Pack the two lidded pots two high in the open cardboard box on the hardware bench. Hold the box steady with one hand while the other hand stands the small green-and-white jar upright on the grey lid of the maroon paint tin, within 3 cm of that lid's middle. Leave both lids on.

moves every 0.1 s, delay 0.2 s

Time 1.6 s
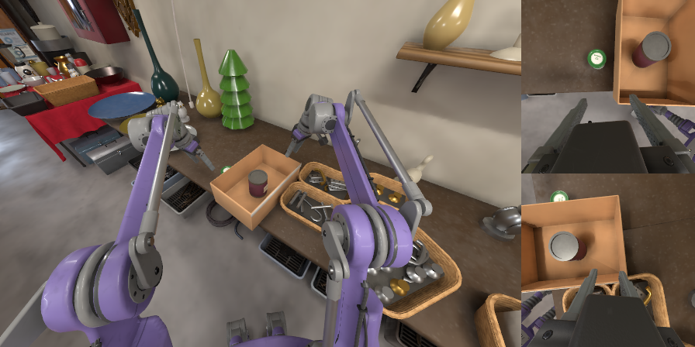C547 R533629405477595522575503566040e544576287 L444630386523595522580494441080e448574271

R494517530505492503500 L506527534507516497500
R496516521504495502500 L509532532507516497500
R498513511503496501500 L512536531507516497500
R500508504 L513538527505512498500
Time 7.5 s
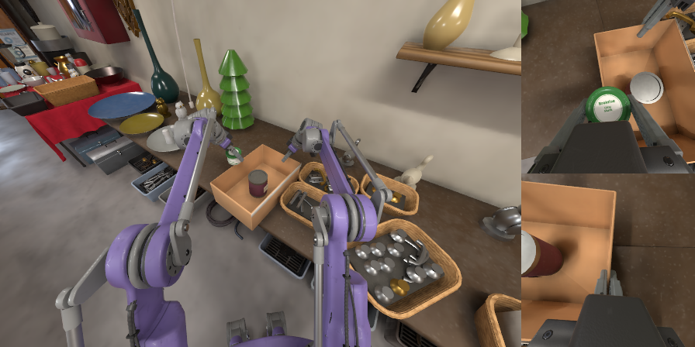C547 R531654419468591526564500577004e546586299 L479633401532589534573501431071e457577276

L540516483499494500500
L535520485500496500500
L524522490
L514520494
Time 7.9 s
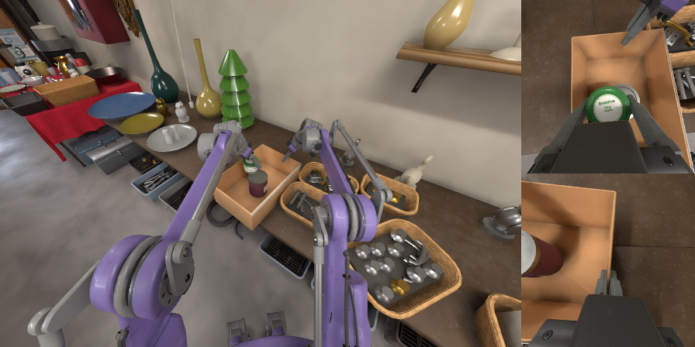C547 R531654419468591526564500577004e545586299 L496640393528589536578501438071e461572268

L506516497
L502511499
L500506500
hold
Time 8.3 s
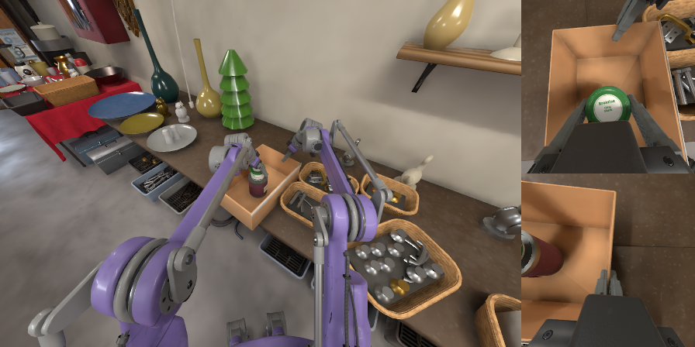C547 R531654419468591526564500577004e546586299 L500647392529589536578500438071e462572268

hold
L500503500500500500514
hold
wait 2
L499495499
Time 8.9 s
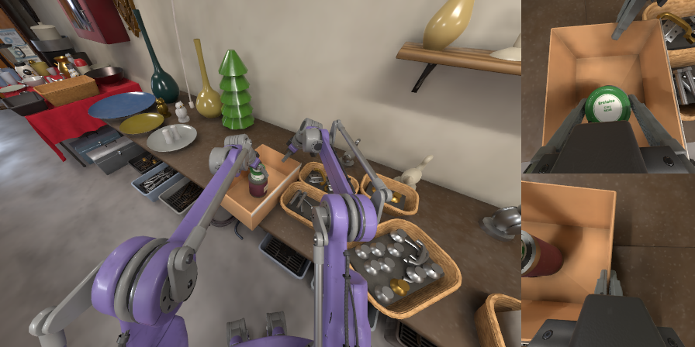C547 R531654419468591526564500577004e546586299 L500647391529589536578500438080e462572268

L498488498
L496477496
L495465493
L494457491
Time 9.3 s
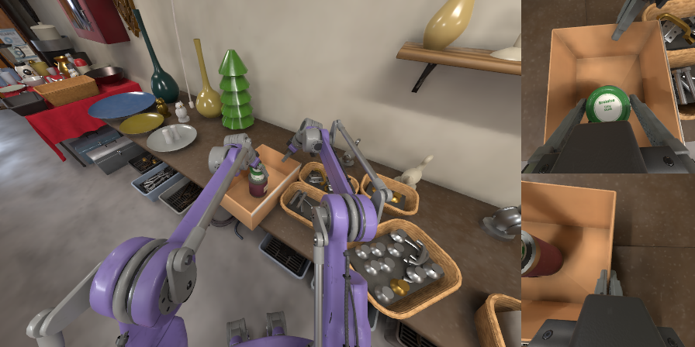C547 R531654419468591526564500577004e546586299 L499644391529589536578500438080e462571267

L493454491
R500500500500500500526 L494459492
L496471495
L498483497
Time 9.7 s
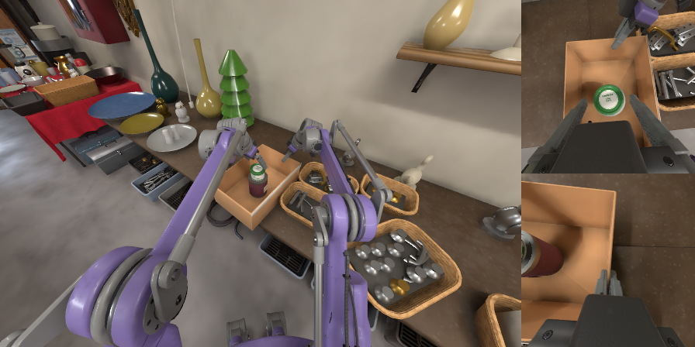C547 R531654419468591526564500577004e546586299 L497626387529589536578500438080e461568262

L499493499
R500496500
R500489500
R500477499499500500540
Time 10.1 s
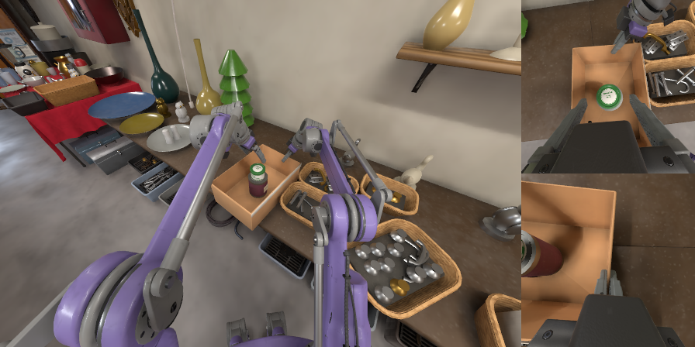C547 R531654419468591526564500577004e546586299 L496619386529589536578500438080e460568261

R500465499499500500540
R500459500500500500540
R500457501500500500538
R500463501
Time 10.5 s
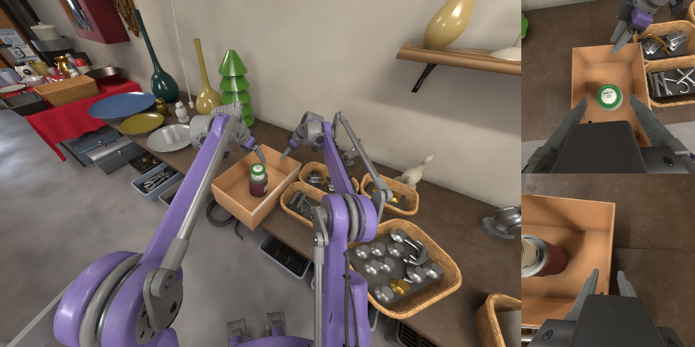C547 R531643419469591526564500577050e546587299 L496619386529589536578500438080e460568261

R500474500
R500485500
hold
hold
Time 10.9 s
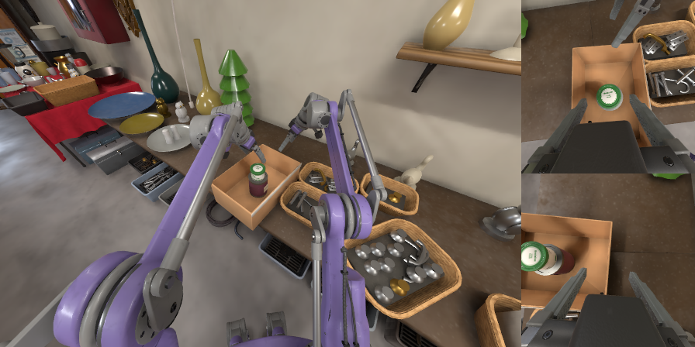C547 R531629419469592526564500577080e546590303 L496619386529589536578500438080e460568261

R500500500
hold
hold
hold
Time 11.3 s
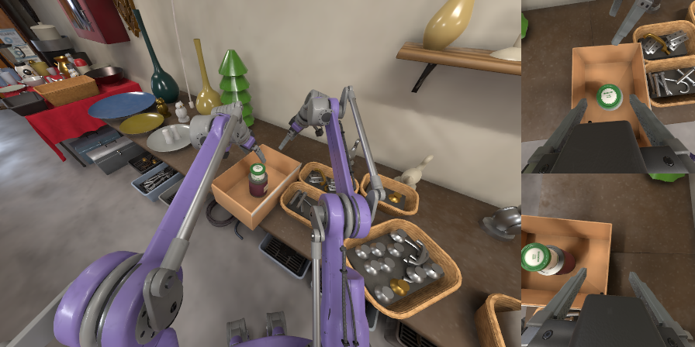C547 R531628419469591526564500577080e546590303 L496619386529589536578500438080e460568261

hold
hold
hold
hold
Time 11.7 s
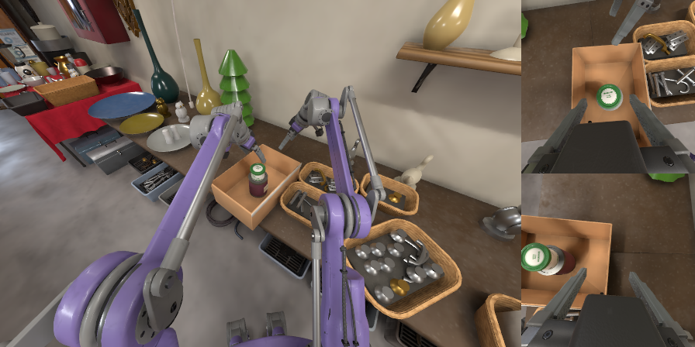C547 R531628419469591526564500577080e546590303 L496619386529589536578500438080e460568261

hold
hold
hold
hold
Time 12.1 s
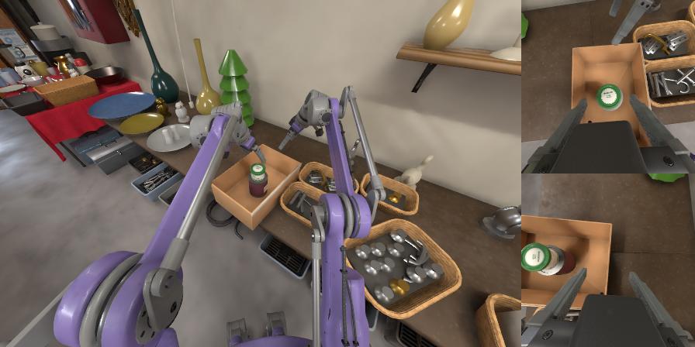C547 R531628419469591526564500577080e546590303 L496619386529589536578500438080e460568261

done
